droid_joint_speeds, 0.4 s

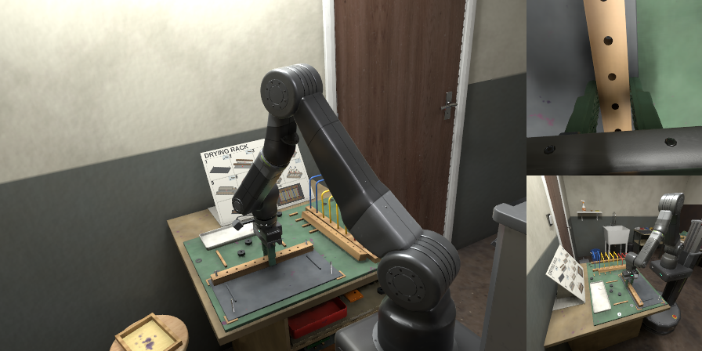R joints -22 47 93 1 39 112, 525 119 33, 0 1 -100, 100 -1 0, 28. Torso joints 459. Base. Camera -362 469 690, 86 -35 -37, -41 -91 -10

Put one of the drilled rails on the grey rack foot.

[0.00, 0.00, 0.00, -0.01, 0.01, 0.00, 0.63, 0.000, 0.000, 0.000, 0.000]
